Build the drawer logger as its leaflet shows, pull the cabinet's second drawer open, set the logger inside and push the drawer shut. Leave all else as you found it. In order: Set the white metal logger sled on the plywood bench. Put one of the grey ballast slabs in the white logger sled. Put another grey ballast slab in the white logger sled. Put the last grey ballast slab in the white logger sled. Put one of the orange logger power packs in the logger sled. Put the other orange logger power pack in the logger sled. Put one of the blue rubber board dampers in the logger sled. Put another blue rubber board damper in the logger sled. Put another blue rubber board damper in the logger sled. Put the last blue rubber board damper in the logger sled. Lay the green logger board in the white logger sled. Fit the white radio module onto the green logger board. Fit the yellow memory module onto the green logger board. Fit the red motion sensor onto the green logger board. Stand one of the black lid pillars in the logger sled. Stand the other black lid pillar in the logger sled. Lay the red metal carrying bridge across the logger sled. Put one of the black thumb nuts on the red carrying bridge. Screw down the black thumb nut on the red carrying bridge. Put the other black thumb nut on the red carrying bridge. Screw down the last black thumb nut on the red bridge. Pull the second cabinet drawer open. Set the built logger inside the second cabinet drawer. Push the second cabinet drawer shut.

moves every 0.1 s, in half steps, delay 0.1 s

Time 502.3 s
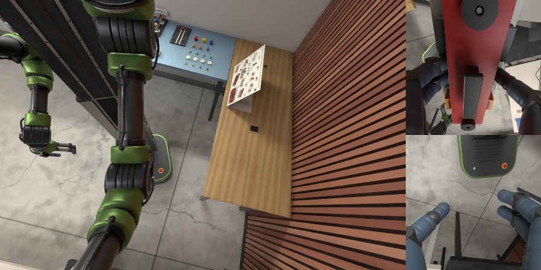C566 R350726317515599507595484526062t500460645i512539646m488539646e350639400 L460611195500600500444500417046t500532645i512471646m488468647e467618269

B494502483
B494502483
B494502483
B494501484
B495501485
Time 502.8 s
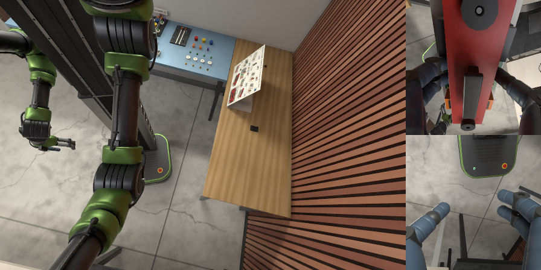C566 R348726324515599506597484520062t500460645i512539646m488539646e352639407 L450611195500600500439500421046t500532645i512471646m488468647e461618269

B496501487
B496501489
B497501491
B498501493
hold
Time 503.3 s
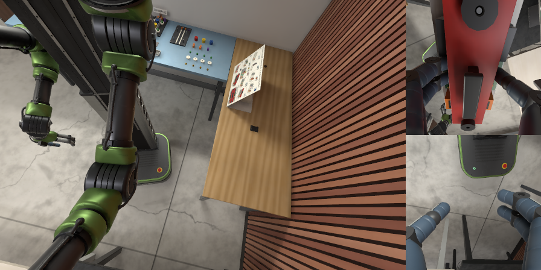C566 R346726329516599506597484515062t500460645i512539646m488539646e354640411 L442611196500600500435500424046t500532645i512471646m488468647e458618268

B499500498
B498500496
B497500492
B496501489
B495501487
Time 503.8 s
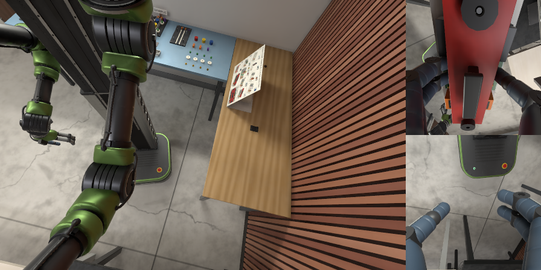C566 R346726331516599506598484514062t500460645i512539646m488539646e355639412 L440611196500600500434500425046t500532645i512471646m488468647e457618268

B495502486
B496501487
B497501490
hold
B500500498
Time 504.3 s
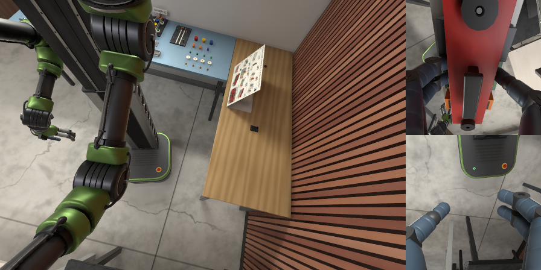C566 R345726336516599505598484509062t500460645i512539646m488539646e358640417 L432611197500600500431500428046t500532645i512471646m488468647e452618269

B501500499
B503500498
B505499498
B507499497
B508499497
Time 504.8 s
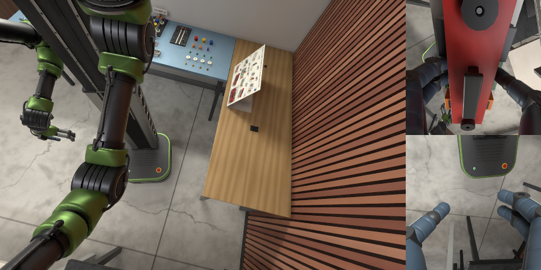C566 R344726335516599505598484509062t500460645i512539646m488539646e358640415 L431611196500600500430500428046t500532645i512471646m488468647e451618266

B508499496
B509498495
B510498495
B510498495
B510499495
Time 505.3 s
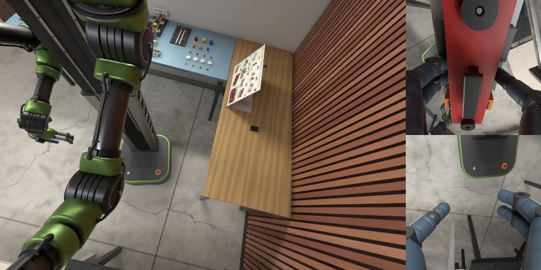C566 R343726331516599504598484507062t500460645i512539646m488539646e358639411 L427611190500600500429500429046t500532645i512471646m488468647e449618261

B510499495
B510498495
B509498496
B507499496
B506499497
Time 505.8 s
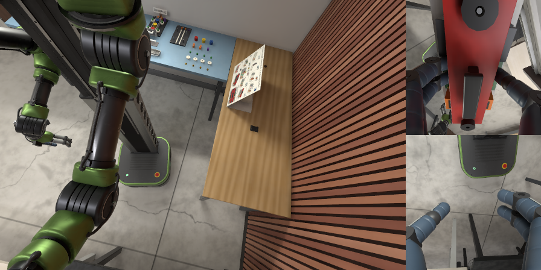C566 R342726327516599504599484505062t500460645i512539646m488539646e358639408 L424611185500600500428500431046t500532645i512471646m488468647e447618256

B505499498
B503500499
hold
Li500518495 B501500499
B502499499
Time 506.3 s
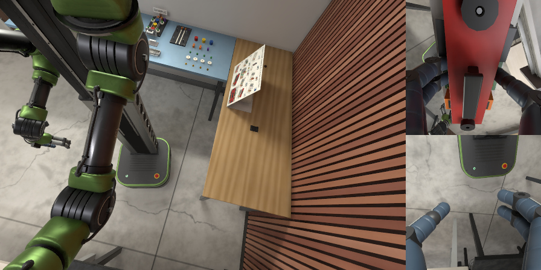C566 R342726326516599504599484505062t500460645i512539646m488539646e358639406 L422611183500600500428500431046t500532645i512471646m488468647e446618253

B503499498
B505499497
B507499497
B508499497
B509499496
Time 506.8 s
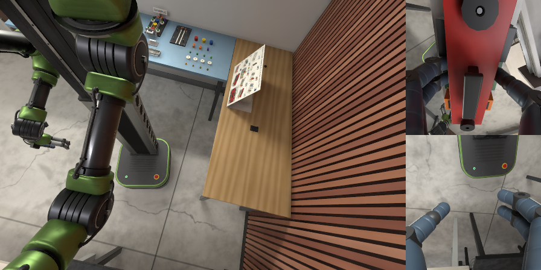C566 R341726324516599504599484504062t500460645i512539646m488539646e358640403 L420611180500600500427500432046t500532645i512471646m488468647e444618250

B509499495
B510498495
B510498495
B510498495
B510499495
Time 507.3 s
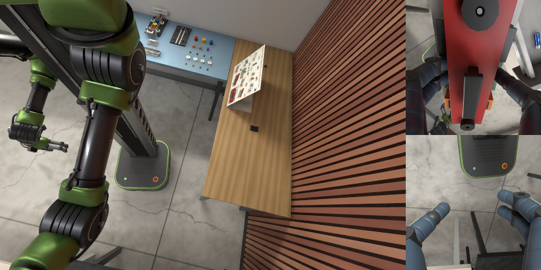C566 R340726320516599504599484502062t500460645i512539646m488539646e358639400 L417611175500600500426500433046t500532645i512471646m488468647e442618245

B510499495
B508499496
B507499497
B506499497
B505499497
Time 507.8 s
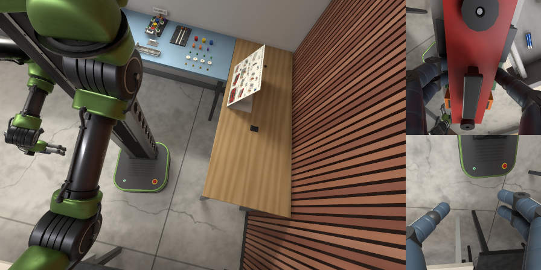C566 R339726316516599503599484501062t500460645i512539646m488539646e359639396 L414611170500600500425500434046t500532645i512471646m488468647e440618240

hold
B501500499
B501500500
B502500499
B504499498
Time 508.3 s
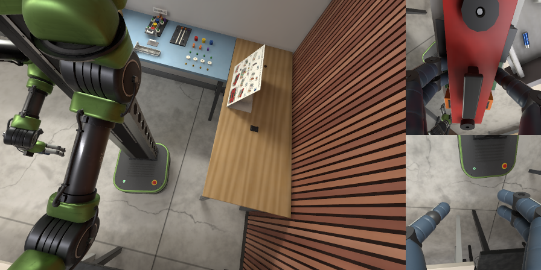C566 R338726316516599503599484500062t500460645i512539646m488539646e359639395 L412611169500600500424500435046t500532645i512471646m488468647e439618238

B505499497
B507499497
B508499496
B509499496
B509498496
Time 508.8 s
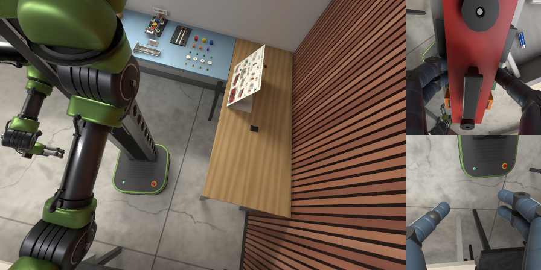C566 R337726313516599503599484499062t500460645i512539646m488539646e359640392 L410611166500600500424500435046t500532645i512471646m488468647e437618235

B510498495
B510498495
B510499495
B510499495
B509499495
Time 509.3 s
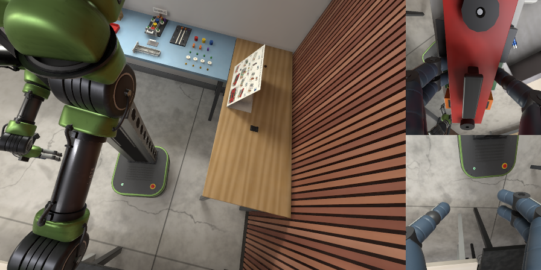C566 R336726309516599503599484497062t500460645i512539646m488539646e359639387 L405611160500600500422500437046t500532645i512471646m488468647e434618228

B508498496
B507499497
B506499497
B505499497
hold
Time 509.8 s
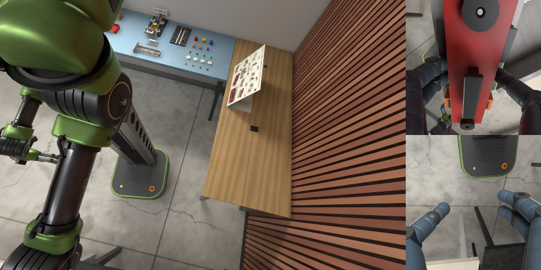C566 R335726306516599503599484496062t500460645i512539646m488539646e358639385 L402611156500600500422500438046t500532645i512471646m488468647e432618225

hold
B501500500
B503500499
B504500498
B505499497
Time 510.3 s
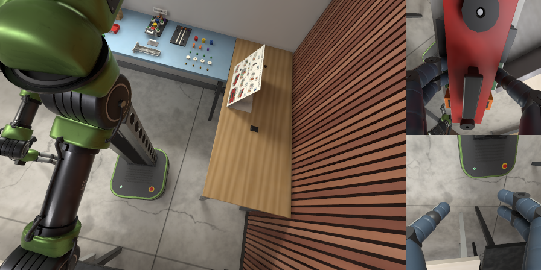C566 R334726305516599502599484495062t500460645i512539646m488539646e358639383 L401611155500600500421500438046t500532645i512471646m488468647e431618223

B507499497
B508499496
B509499495
B510498495
B510498495
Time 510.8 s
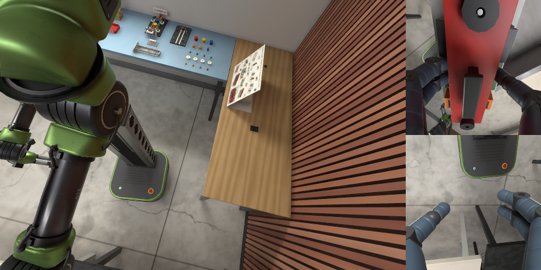C566 R333726302517599502598484494062t500460645i512539646m488539646e358640379 L398611151500600500420500439046t500532645i512471646m488468647e428618218

B510498495
B510499495
B510499496
B509499496
B508498496
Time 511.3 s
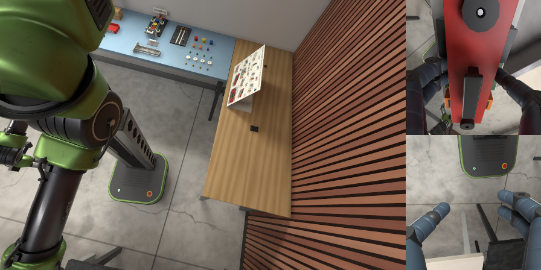C566 R331726298517599502598484492062t500460645i512539646m488539646e358639376 L393611146500600500419500441046t500532645i512471646m488468647e426618213

B507499496
B506499497
B504499498
hold
B501500499
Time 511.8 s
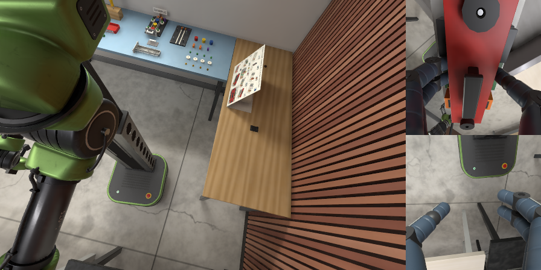C566 R330726296517599502598484491062t500460645i512539646m488539646e358639373 L390611143500600500419500442046t500532645i512471646m488468647e423618210

hold
B503500499
B504499498
B506499497
B507499497
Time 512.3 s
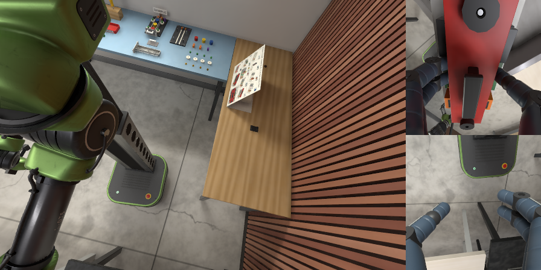C566 R330726295516599502598484491062t500460645i512539646m488539646e357640371 L389611142500600500418500442046t500532645i512471646m488468647e422618208

B508499496
B509499495
B510498495
B510498495
B510498495
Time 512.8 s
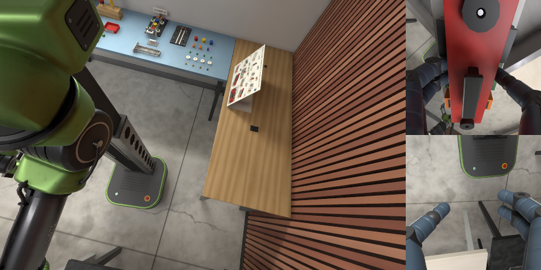C566 R328726291517599501598484489062t500460645i512539646m488539646e357639367 L385611137500600500418500443046t500532645i512471646m488468647e419618203

B510499495
B510499495
B509499496
B508499496
B507499497
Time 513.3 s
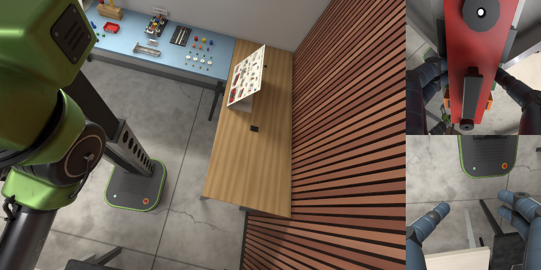C566 R326726287517599501598484487062t500460645i512539646m488539646e357639363 L380611132500600500417500445045t500532645i512471646m488468647e416618197

B505499497
B503499498
B502499499
hold
B501500499
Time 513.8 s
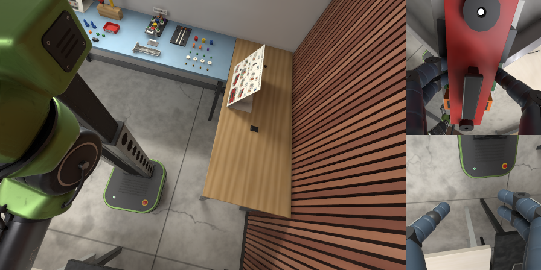C566 R325726286517599501598484487062t500460645i512539646m488539646e356639362 L378611131500600500416500446045t500532645i512471646m488468647e414618196

B503500498
B505500498
B506499498
B507499497
B508499496
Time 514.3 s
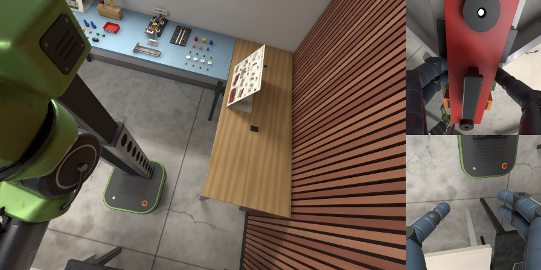C566 R325726284517599501598484486062t500460645i512539646m488539646e356640359 L377611129500600500416500446046t500532645i512471646m488468647e413618193

B509498495
B510498495
B510498495
B510499495
B510499495
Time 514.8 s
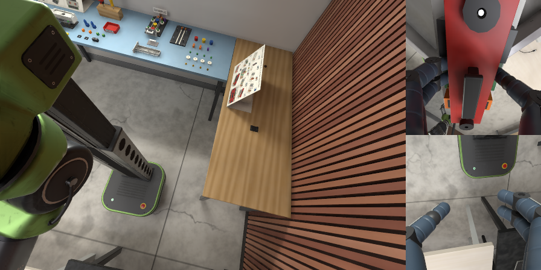C566 R322726281517599500597484484062t500460645i512539646m488539646e355639355 L372611124500600500415500448046t500532645i512471646m488468647e409618188

B510499495
B509498495
B508498496
B506499497
B505500498
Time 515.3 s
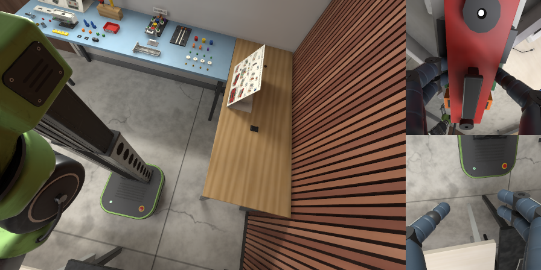C566 R321726277517599500597484483062t500460645i512539646m488539646e355639352 L368611120500600500414500449046t500532645i512471646m488468647e406618184

hold
B502500499
hold
B503499498
B505499498
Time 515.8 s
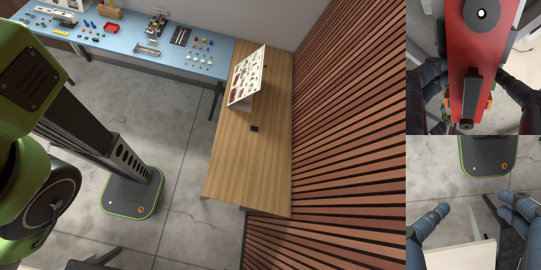C566 R320726276517599500597484482062t500460645i512539646m488539646e355639351 L366611119500600500414500449046t500532645i512471646m488468647e405618182

B507499497
B508499496
B509498495
B510498495
B509499496
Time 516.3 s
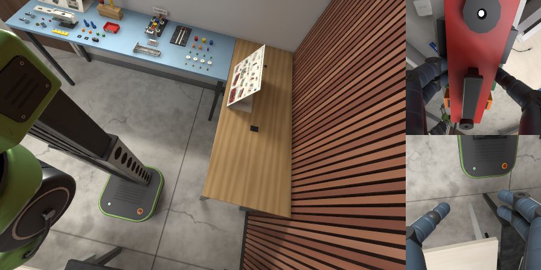C566 R318726274517599500597484481062t500460645i512539646m488539646e354640348 L362611115500600500413500451046t500532645i512471646m488468647e402618178

B507499497
B504499498
hold
hold
hold
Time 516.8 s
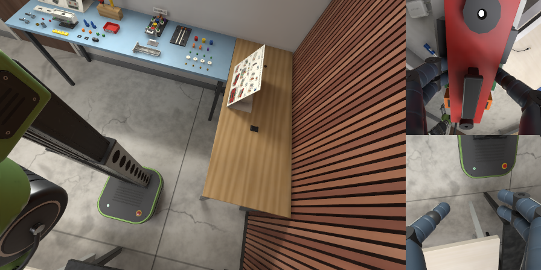C566 R317726272517599500597484480062t500460645i512539646m488539646e353639345 L359611113500600500413500451046t500532645i512471646m488468647e400618175

hold
hold
hold
hold
hold
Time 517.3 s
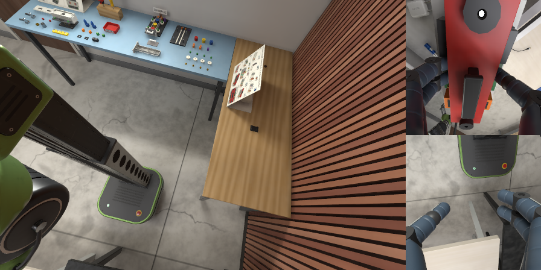C566 R317726272517599500597484480062t500460645i512539646m488539646e353640345 L360611113500600500413500451046t500532645i512471646m488468647e400618175

hold
hold
hold
hold
hold
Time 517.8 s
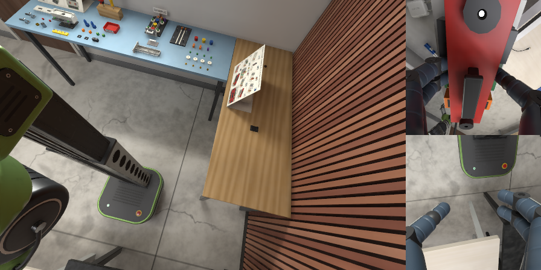C566 R317726272517599500597484480062t500460645i512539646m488539646e353639345 L360611113500600500413500451046t500532645i512471646m488468647e400618175

L508488498
L514488490500498500500
L525488477
L535490465500496500500
L547490449500496500500
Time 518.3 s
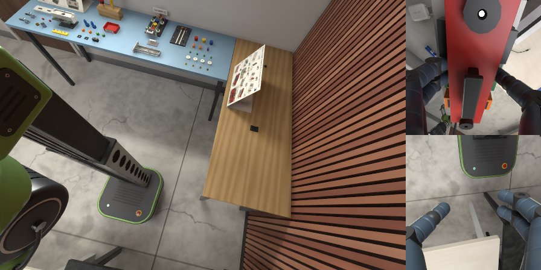C566 R317726272517599500597484480062t500460645i512539646m488539646e353639345 L362611109500600500413500451045t500532645i512471646m488468647e402616174

L557490439498494500500
L564492433498494500500
L565494435498492500500
L565498435
L561500436498494500500
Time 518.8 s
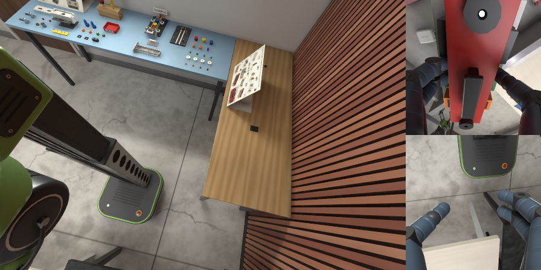C566 R317726272517599500597484480062t500460645i512539646m488539646e353639345 L374612096500600500415500447045t500532645i512471646m488468647e409611169

L557512437498494500500
L550526443
L539548456
L524566470
L515578484
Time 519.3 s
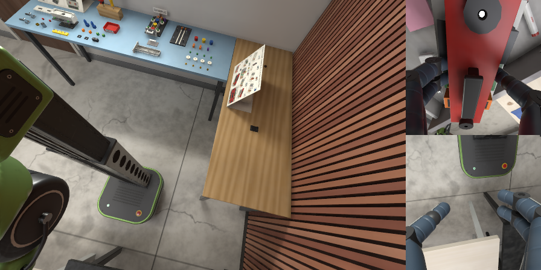C566 R317726272517599500597484480062t500460645i512539646m488539646e353639345 L383619084500600500417500445045t500532645i512471646m488468647e415608166

L509582494
L506572499
L506560499
L504542499
L504526499
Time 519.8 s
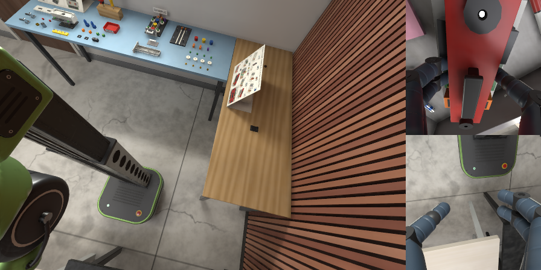C566 R317726272517599500597484480062t500460645i512539646m488539646e353639345 L385637082500600500417500445045t500532645i512471646m488468647e417617169

L502510501
hold
hold
hold
hold
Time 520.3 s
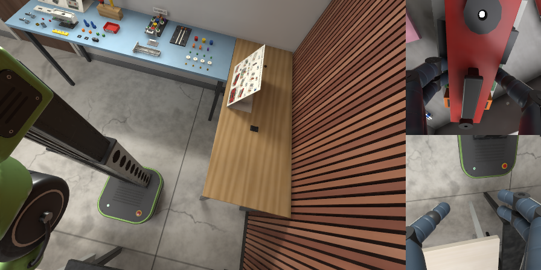C566 R317726272517599500597484480062t500460645i512539646m488539646e353639345 L386640081500600500417500445045t500532645i512471646m488468647e418618170

hold
hold
L500486508
hold
L500486510
L500486508
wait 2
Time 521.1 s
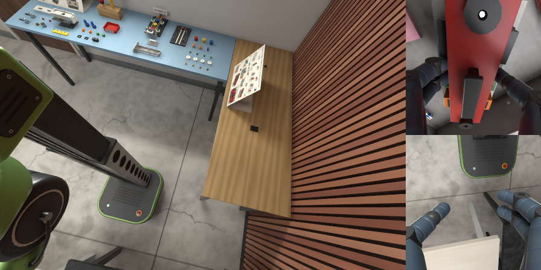C566 R317726272517599500597484480062t500460645i512539646m488539646e353639345 L386640082500600500417500445045t500532645i512471646m488468647e418618170

L499496506
L499506506
L499520506
L499526506
L499526506
L499520506
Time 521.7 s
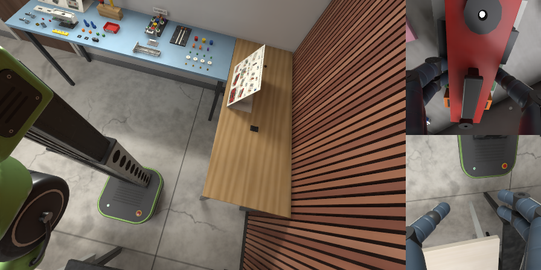C566 R317726272517599500597484480062t500460645i512539646m488539646e353639345 L385645082500600500417500445045t500532645i512471646m488468647e418620171

L499514504
L499510504
L499508506
L501506506
L499506506
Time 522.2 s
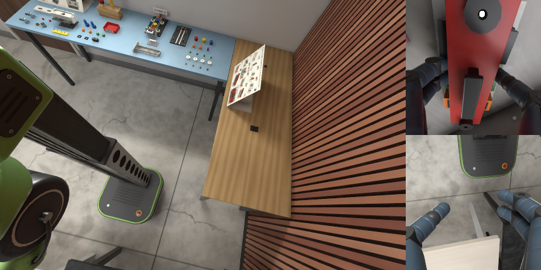C566 R317726272517599500597484480062t500460645i512539646m488539646e353639345 L385651082500600500417500445045t500532645i512471646m488468647e418623172

L499506506
L499502504
L499496504
Li500518495
hold
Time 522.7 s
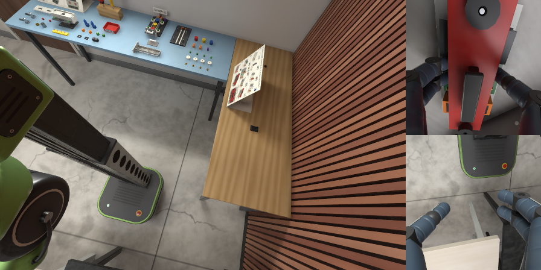C566 R317726272517599500597484480062t500460645i512539646m488539646e353639345 L385653082499600500417499445046t500532645i512471647m488468647e418623172

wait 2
L498490507
L498492509
L498494509m500522495
L500500508t500481495i500514496m500516497
L500498508t500493499i500505499m500506499
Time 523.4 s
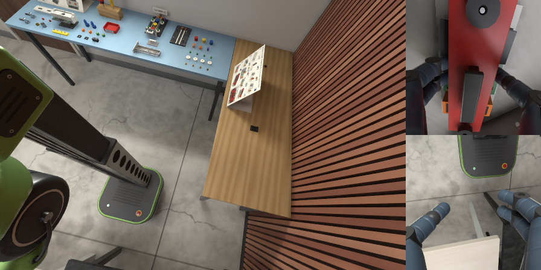C566 R317726272517599500597484480062t500460645i512539646m488539646e353639345 L385654082499600500417499444046t500532645i512470647m488468647e418624173

L500494508t500501500i500499500m500499500
Lt500502500i500498500m500498500
Lt500503500i500497499m500496500
Lt500504500i500496499m500495500
Lt500512500i500485499m500488500
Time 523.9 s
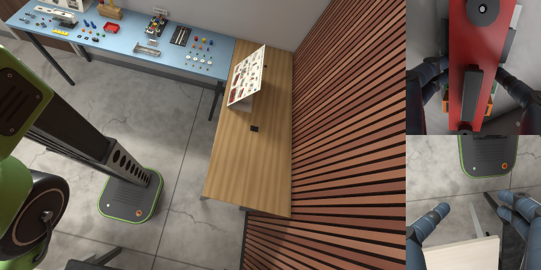C566 R317726272517599500597484480062t500460645i512539646m488539646e353639345 L385653082499600499417499445052t500535645i512467647m488465647e418625173

Lt500512501i500482499
Li500483499
Li500495500
Li500502500
hold
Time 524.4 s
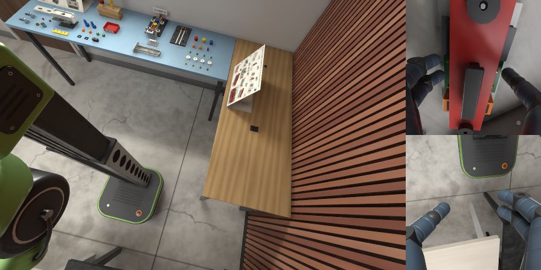C566 R317726272517599500597484480062t500460645i512539646m488539646e353640345 L385653083500600500417500445077t500547646i512451646m488455647e418624173

L501498504
hold
hold
L501486504
L500472502
L500450502
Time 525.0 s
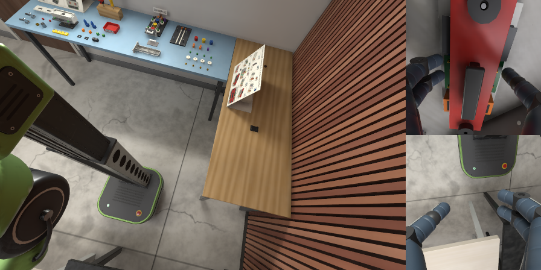C566 R317726272517599500597484480062t500460645i512539646m488539646e353640345 L385653083500600500417500445076t500547646i512453646m488454647e418624173

L500432502
L491412506500498500500
L479402513498494499500t500496500i500505500m500504500
L447404529495486497500t500489500i500512500m500512500
L421418548493478496500t500489500i500512500m500512500
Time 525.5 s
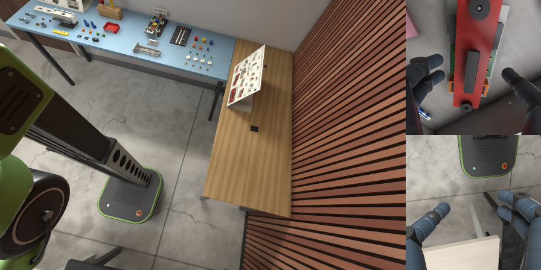C566 R317726272517599500597484480062t500460645i512539646m488539646e353640345 L384640083500600499417500444075t500546646i512454646m488455647e417619170

L407430568489474488500t500488500i500512500m500512500
L407442584489476478500t500488500i500512500m500512500
L411456593486482468500t500487500i500512500m500512500
L418470596486486460500t500487500i500512500m500512500
L420482593481490455500t500487500i500512500m500512500
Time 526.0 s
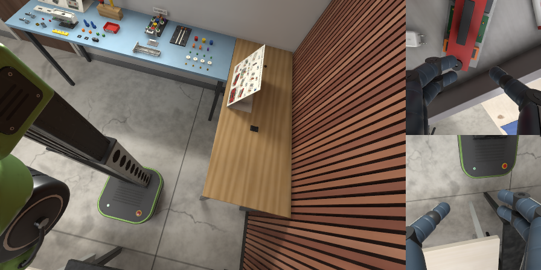C566 R317726272517599500597484480062t500460645i512539646m488539646e353640345 L368626095511599493427503432038t500528646i512473646m488473647e403620176

L419490590479494454500t500488500i500512500m500512500
L418498588475498455500t500494500i500505500m500506500
L418504586471500458500t500496500i500505500m500505500
L423512580467502458500t500496498i500502499m500502499
L428520577466504461500t500493497i500504498m500505498
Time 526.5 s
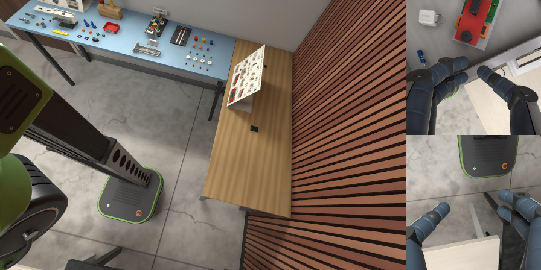C566 R317726272517599500597484480062t500460645i512539646m488539646e353640345 L352624113540589479432514428011t500513646i512485647m488487647e384625190

L435528571466508461500t500500499i500502500m500501500
L442536567466510461500t500502501
L453550561468512460500
L464562554472514460500
L482580545478516458500
